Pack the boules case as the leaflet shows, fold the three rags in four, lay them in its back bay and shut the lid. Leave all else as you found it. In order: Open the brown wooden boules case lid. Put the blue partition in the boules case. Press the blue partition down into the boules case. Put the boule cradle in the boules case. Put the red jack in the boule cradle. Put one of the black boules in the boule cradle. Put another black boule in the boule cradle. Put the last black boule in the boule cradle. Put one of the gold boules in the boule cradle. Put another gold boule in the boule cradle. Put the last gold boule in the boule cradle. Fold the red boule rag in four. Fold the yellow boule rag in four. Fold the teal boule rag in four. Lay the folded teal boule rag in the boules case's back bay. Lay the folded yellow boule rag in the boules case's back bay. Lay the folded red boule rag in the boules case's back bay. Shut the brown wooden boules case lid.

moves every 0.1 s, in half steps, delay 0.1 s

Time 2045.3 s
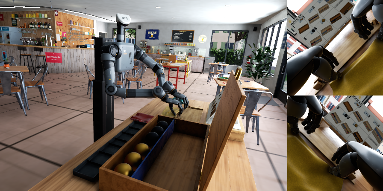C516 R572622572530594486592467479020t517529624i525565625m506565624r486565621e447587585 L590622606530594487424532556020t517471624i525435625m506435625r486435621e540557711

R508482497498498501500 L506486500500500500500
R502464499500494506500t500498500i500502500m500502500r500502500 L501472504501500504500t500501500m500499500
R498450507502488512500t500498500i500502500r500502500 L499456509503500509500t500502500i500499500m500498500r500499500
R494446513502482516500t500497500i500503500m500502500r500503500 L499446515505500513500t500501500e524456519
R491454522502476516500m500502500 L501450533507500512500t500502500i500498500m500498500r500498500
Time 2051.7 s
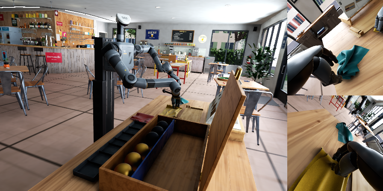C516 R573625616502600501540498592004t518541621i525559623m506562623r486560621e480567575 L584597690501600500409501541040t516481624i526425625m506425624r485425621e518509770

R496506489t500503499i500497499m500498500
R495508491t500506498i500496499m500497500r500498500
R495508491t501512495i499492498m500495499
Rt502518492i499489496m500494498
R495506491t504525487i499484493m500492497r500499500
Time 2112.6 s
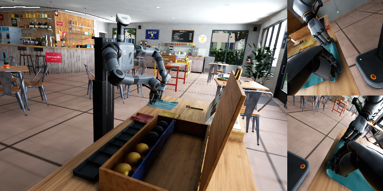C516 R525620633483598508540499592012t517533623i525562624m506562624r486560621e459556549 L540620675480598504527502596009t517465623i525440624m506439624r486440621e533518759

R500474494495510493500t500492500i501507500m500508500r499509500 L504476505499492492500t500511500i501491500m500492500r499490500
R502466493492516490500t499495500 L503464503500488487500t499509500
R505460496491520488500t499499500i500501500m500502500r500503500 L505456502501486485500t499502500i500498500m500498500r500498500e477458519
R511460494492524490500t500499500i500501500m500501500r500502500 L511460496502482487500t499503500i500498500m500498500r500498500
R516466492495526491500t500499500i500501500 L517470489501480491500t500503500i500497500m500497500r500497500
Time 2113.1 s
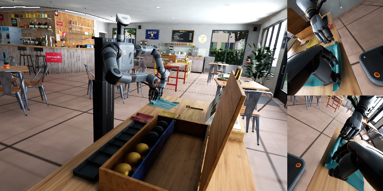C516 R526612631491599505552501585028t517524624i526569624m506569624r485569621e454554547 L542612676489599503518499598029t517476623i526431624m506431624r485431621e528510763

R526480489496528495500 L522482486500476494500i500496500m500496500r500496500
R532490488497530497500t500498500i500502500m500501500r500501500 L527488482501472496500t500503500i500497500m500497500r500497500
R534496488497532499500t500499500i500501500 L529494481501470497500t500504500i500497500m500497500r500497500
R532496488497532499500t500499500i500501500m500501500r500501500e503512509 L529496479499472498500t500504500i500497500m500497500r500497500
R532498488497530499500 L527496482499472496500i500497500m500496500r500497500
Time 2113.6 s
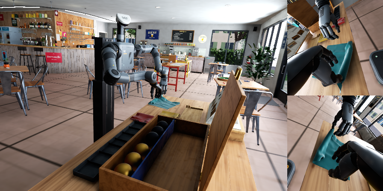C516 R533607628495600504574501568032t517523624i526571624m506571624r485571621e453557548 L549608671493600502493498600038t517481623i526426624m506426624r485426621e527510764

R533500486497530499500t500499500i500501500m500501500r500501500 L528494483499472496500t500502500i500497500r500497500
R533500486499530498500 L529494481499472498500t500503500i500497500m500497500r500497500
R533500486497530497500t500499500i500501500m500501500r500501500 L531496480499470498500i500497500m500498500r500497500
R534498488497530497500t500499500 L530498478501470497500t500504500i500497500m500497500r500497500
R534498488497530499500t500499500i500501500m500501500r500501500 L529498479501472496500
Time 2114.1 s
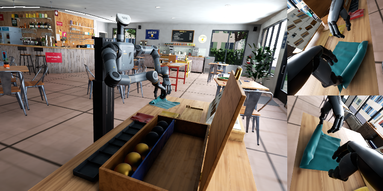C516 R542607624497600502590501544034t517522624i526572624m506572624r485572621e455562552 L557607665495600500467498594047t517485623i526422624m506422625r485421621e528516763

R534498488497530499500t500499500 L529498479499472496500t500504500i500496500m500496500r500496500
R531498487497532497500t500499500i500501500m500501500r500501500 L527498482499472498500t500502500i500498500m500498500r500498500
R530498489497530497500t500499500 L527496482501472497500t500504500i500496500m500496500r500496500
R530500489497530499500t500498500i500501500m500501500r500501500 L529492479501470496500t500502500i500498500m500498500r500498500
R532498488499530498500 L529494479501470496500t500504500i500496500m500496500r500496500
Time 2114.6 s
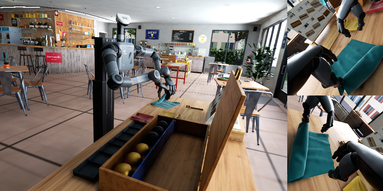C516 R551607620499600501598501517036t517521624i526573625m506573624r485574621e458567558 L565606660497600500444499583056t517490623i527417624m506417625r484417621e531524761

R534496488497530499500i500501500m500501500r500501500 L529494481499472498500t500502500i500498500m500498500r500498500
R534496488497530499500 L527496482499474498500t500504500i500496500m500496500r500496500e516518479
R529496487497528497500m500501500r500501500 L525496482501474497500t500502500i500499500m500499500r500499500
R524496489497524497500 L522494484501478497500t500504500i500497500m500497500r500497500
R521496493499520498500 L517494488499482498500t500502500
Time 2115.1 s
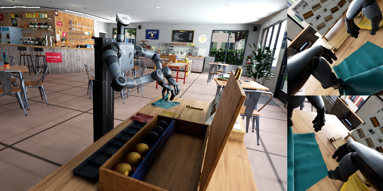C516 R560606617500600499599500490039t517519623i526574625m506575624r485575621e464571564 L573605654500600499424500565064t517494623i527413624m506413625r484413621e535529755

R515500495500514500500 L512498491499486498500t500502500i500497500m500497500r500497500
R512500498498510501500 L508500493501492497500
hold
L502498499500498500500
hold
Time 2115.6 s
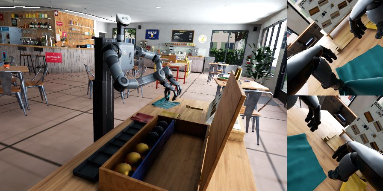C516 R563606616500600499598500480039t517519623i526575625m506575624r485575621e466571567 L576604652501600500419501559069t517496623i527410624m506410624r484410621e536531753

L498500501
hold
hold
hold
R497504503500502500500t500499500i500501500 L497500499500506500500
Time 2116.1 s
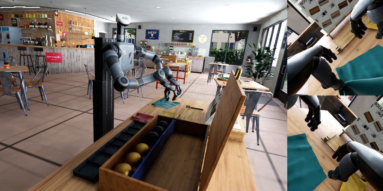C516 R563606616500600499598499480039t517519623i526575625m506575624r485575621e466571567 L576604653501600500419501558069t517496623i527410624m506410624r484410621e536531753

R494508506500506500500m500501500r500501500 L497500497500512500500
R491516510500508500500 L496498495500518500500
R487520511500510500500t500498500i500501500m500502500r500501500 L495498493500524500500
R485524512499514498500m500501500r500501500 L493500492500528500500
R484526514499514498500i500501500m500501500r500501500 L493500492500530500500
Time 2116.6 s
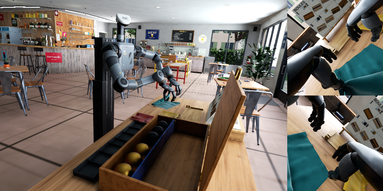C516 R560610618501600498596499472042t517517623i526576625m506577624r485576621e465574570 L575604651501600500431501572069t517496623i527410624m506410624r484410621e536529754

R484526514500512500500i500501500r500501500e494510513 L491500493500530500500
R485526512500512500500t500499500i500501500m500501500r500501500 L493498492500530500500
R488528509500512500500 L494498494500528500500
R491526505500510500500i500501500r500501500 L492500495500526500500
R493524505500508500500 L492500495500524500500
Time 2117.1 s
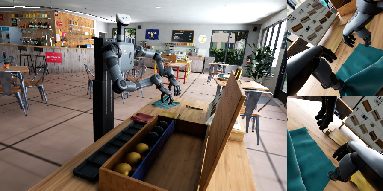C516 R557617621501600498592499461044t516516623i526577625m506577624r485577621e463577573 L572604650501600500452501588069t517496623i528410624m506410624r484410621e537525753

R495526504500508500500t500499500 L492502496500524500500
R497524503500508500500 L493500498498522501500
R496520501500508500500 L493500498500520500500
R496516501 L495498498500516500500e509478490
R498514501e500500500 L497498497500512500500
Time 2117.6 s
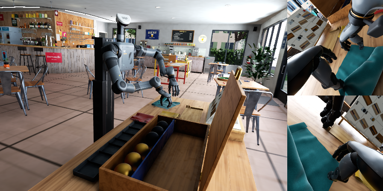C516 R555623622500600498589499455045t516516623i526577625m506577624r485578621e462579576 L570604649501600499470501596069t517496623i528410624m506410624r484410621e539520751

R500514500 L499498498501508502500
R500510500 L497500499501506502500
R498508501
R498506501m500501500 L498498501500502500500
Rt501500500
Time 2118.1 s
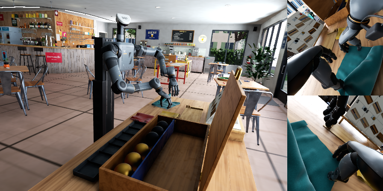C516 R556625621501600498590498455045t516516623i526578625m506578624r485578621e461579576 L570604649500600499475501597069t517496623i528410624m506410624r484410621e540518750

hold
Ri500501500
hold
R498508501t501502500i500498500m500498500r500498500
Rt501508499i500496500r500495500
R496508499t502518497i499490499m500496499
R494508500t503530492i499483497m500492498r500496500
Rt503532489i498480495m500489498r500496500
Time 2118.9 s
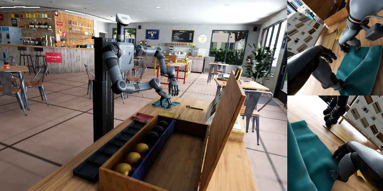C516 R555625621501600498590498455029t518528622i526572624m506575624r485573621e461579576 L570604649500600499475501597069t517496623i528410624m506410624r484410621e540518750

R494506502t502522492i499484496m500490498r501494500 L499500498
Rt500507499i499493499m500493500r501493500
R497502503t500500502i500495500r501493500
R495504504t499496503i500497500m500498501r501494500
R494504502t499494503i500498500m500498501r500495500
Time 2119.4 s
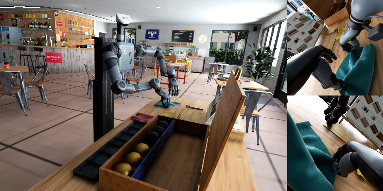C516 R555625622501600498590498455000t519546618i525560623m506564623r486564621e461579576 L569604649500600499475501597069t517496623i528410624m506410624r484410621e540518750

R494504500t499494503r500496500
Rt499494503i500501501r500497500
R496504499t500497502i500500501r500498500
R496506501t501505499i500497500m500498500r500498500
R494506502t501510496i500494498m500496499r500498500
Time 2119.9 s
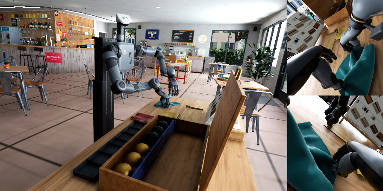C516 R554625622501600498590498456005t517539622i525559623m506562623r486559621e460579576 L569604649500600499475501597069t517496623i528410624m506410624r484410621e540518750

Rt502517493i499490497m500494499r500498500
R494506500t502518492i499489496m500494498
R494504500t503523488i499485494m500493498r500499500
R494504500t504524487i499483493m500493497r500498500
Rt504524487
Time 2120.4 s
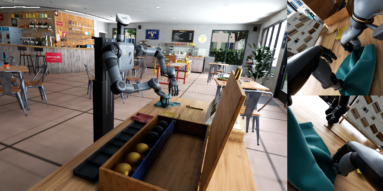C516 R553625623501600498590498456000t517544620i524558623m506556623r487556621e460580576 L569604649500600499475501597069t517496623i528410624m506410624r484410621e540518750

R496504499t504524487i499482493r500498500
Rm500493497
Rt504525487i498481492r500499500
Rm500492497r500499500
R498506501
Ri498480492r500499500
Rt504525486
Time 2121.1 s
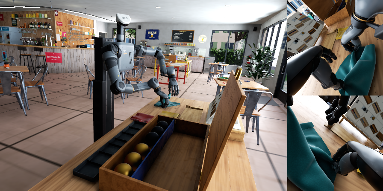C516 R552625623501600498589498455000t517545621i524557624m506556623r487553621e459580576 L569604649500600499475501597069t517496623i528410624m506410624r484410621e540518750

Rr500499500
Rt505526486m500491496
Ri498480491
hold
Rr500499500
hold
L501500502
L495500504497502499500
L488498509495502498500
L482494515490502497500
L479490518487504498500
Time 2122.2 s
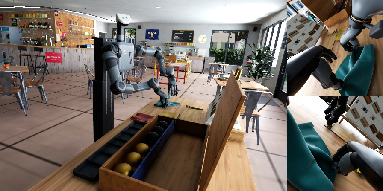C516 R552625623501600498590498455000t517545621i524558624m506556623r487552621e459580576 L567603650502600495477505597069t517496623i528410624m506410624r484410621e537518754

L475490524484506497500
L473490527484506497500
L473492527484506497500
L475492526484506497500
L476490528484506497500
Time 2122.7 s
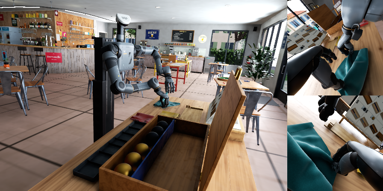C516 R552625623501600498590498455000t517545621i524558624m506556623r487552621e459580576 L560600657504598481482520596069t517496623i528410624m506410624r484410621e529515763

L478488527484504497500
L480488526484504497500
L482490528484506497500
Ri498479491 L485490524484506497500
L487490522485504499500
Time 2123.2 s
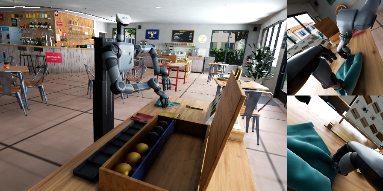C516 R552625623501600498589498455000t517545621i524557624m506556623r487552621e459580576 L555597664506594466488535593069t517496623i528410624m506410624r484410621e522507768

L487492517487504500500
Rt505527485 L489492517489504500500
Rm500491496 L492494513494502500500
L496496508496502499500
L499498503
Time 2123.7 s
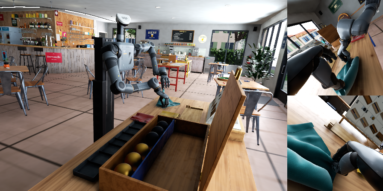C516 R552625623501600498589498455000t517545621i524557624m506556624r487552621e459580576 L553594667506590458490543590070t517496623i528410624m506410624r484410621e518504770

L500500500
hold
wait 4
L501498504498500501500
L501496508
L499492515497502499500
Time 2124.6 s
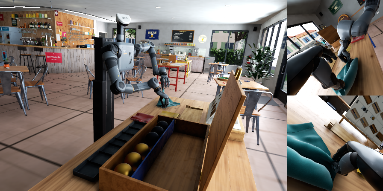C516 R552625623501600498590498455000t517545621i524557624m506556624r487552621e459580576 L552594668505590457490544590070t517496623i528410624m506410624r484410621e518504770

L498490518496502499500
L497490522494502500500
L498488524494502500500
L497488522494502500500
L497488522496502499500
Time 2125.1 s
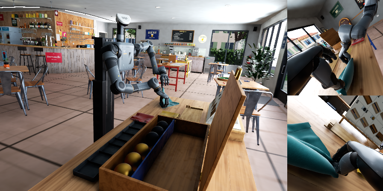C516 R552625623501600498590498455000t517545621i524557624m506556624r487552621e459580576 L552590674505588452492548587070t517496623i528410624m506410624r484410621e513501772

L499490520496502499500
L499492515
L499494509498502501500t500501500
L500496506
L499498504
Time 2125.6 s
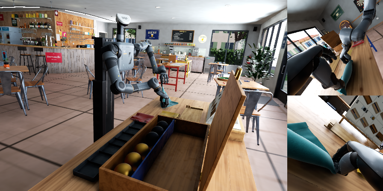C516 R552625623501600498589498455000t517545621i524557624m506556624r487552621e459580576 L551588677505586450494550586070t517496623i528410624m506410624r484410621e510500773

Lt500501501
hold
Lt500502500
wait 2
L502498506
L502496510
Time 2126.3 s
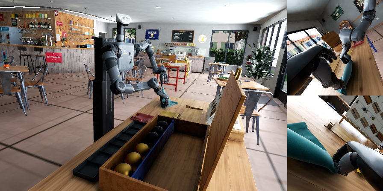C516 R552625623501600498589498455000t517545621i524557624m506556624r487552621e459580576 L551588678505586450494550586070t517497624i528410624m506410624r484410621e510500773

L502496512
L500494513
L500494513t499501500
L500494513
L501496508500500500500
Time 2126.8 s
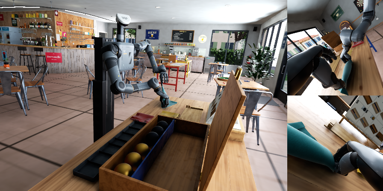C516 R552625623501600498590498455000t517545621i524557624m506556624r487552621e459580576 L551587681505586450494551586070t517496624i528410624m506410624r484410621e507498774

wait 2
Lt500503499
hold
L501498502
L500496506t499504500
L502494510
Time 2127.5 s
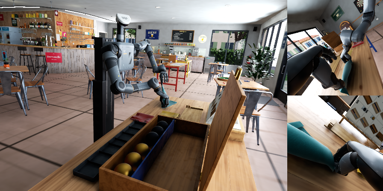C516 R552625623501600498590498455000t517545621i524557624m506556624r487552621e459580576 L551586682505586449494551586070t517496623i528410624m506410624r484410621e506498774

L502494510
L502496510
L502494510
L502494510
L501496508
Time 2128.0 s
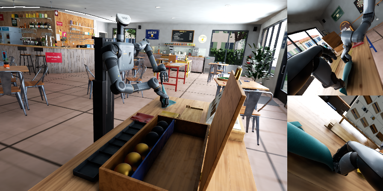C516 R552625623501600499590498456000t517545621i524557624m506556624r487552621e459580576 L551584684505586449494551586069t517495624i528410624m506410624r484410621e504497775

hold
Lt499505499
hold
Lt499506499
L501498504498500501500
L500498506496500499500t499506499
L498496507493502498500
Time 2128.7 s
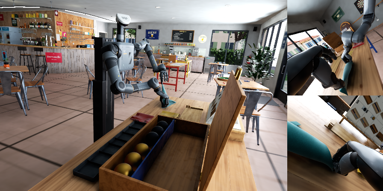C516 R552625623501600499590498456000t517545621i524557624m506556624r487552621e459580576 L551584685505585447494553585069t517495624i528410624m506410624r484410621e504497775

L497494510489502500500t499507499
L498494513487504500500
L502494516487504498500
L502494516485502499500
L499494515485502501500
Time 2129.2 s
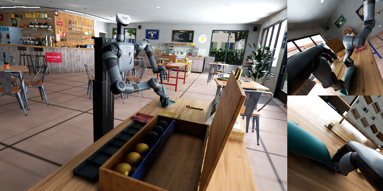C516 R552625623501600499590498456000t517545621i524557624m506556624r487552621e460580576 L551582688504577436497564577070t517497623i528410624m506410624r484410621e505498775

Rm500491496 L499494515487504500500
L499494515487504498500
L499492515487502498500
L502492516487502500500
L501494515489502500500
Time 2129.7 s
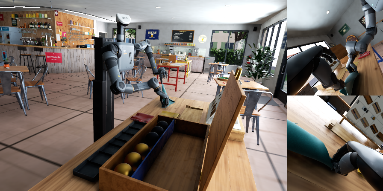C516 R552625624501600499590498456000t517544621i524557624m506555624r487552621e460580576 L550580690502567426499574567070t517497623i528410624m506410624r484410621e507499774

L500496513493502498500
L500496511496500499500
L501496508498500501500
L500496506t498504499
hold
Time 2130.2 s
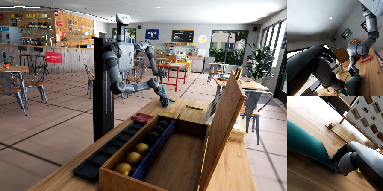C516 R552625624501600499590499456000t517544621i524557624m506555624r487552621e460580576 L550579692502563422500578563070t517496623i528410624m506410624r484410621e508500774

hold
Lt499504500
Lt499503500
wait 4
L501498504506500500500
L503498501513502500500t500505499
L502498499519504500500
L499498498525506499500
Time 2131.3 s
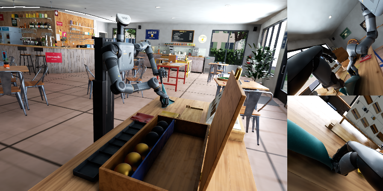C516 R552625624501600499590499456000t517544621i524557624m506555624r487552621e460580576 L550580691501566425501575566068t517495623i528410624m506410624r484410621e507499774

L499500496530506500500
L501502496530506500500t499506499
L501502497529508498500
L501502497531510497500
L499502498531510497500
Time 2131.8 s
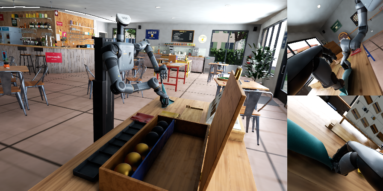C516 R552625624501600499590499456000t517544621i524557624m506555624r487552621e460580576 L550582690497582443507557582067t517493623i528410624m506410624r484410621e505497774

L499502498529508498500
L499502498528510496500
L498502501528510496500
L498502501528510496500
L496504499528512494500t500509499
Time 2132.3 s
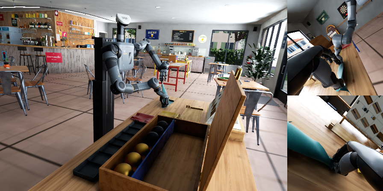C516 R552625624501600499590499456000t517544621i524557624m506555624r487552621e460580576 L549584689495593464517536592065t517492623i528410624m506410624r484410621e506497774

L496504499528512494500t500510499
L497502499526512495500
L498502501522510496500
L498504501518508496500t501512499
L499502503514506497500
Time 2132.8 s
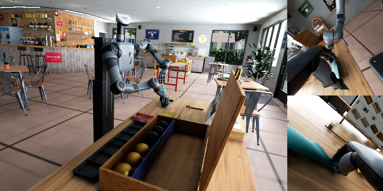C516 R552625624501600499590499456000t517544621i524557624m506555624r487552621e460580576 L547585689496599485528516595064t516490623i528410624m506410624r484410621e510498773

L499502503512504498500
Lt502512498
Lt502513498
hold
Lt502513499
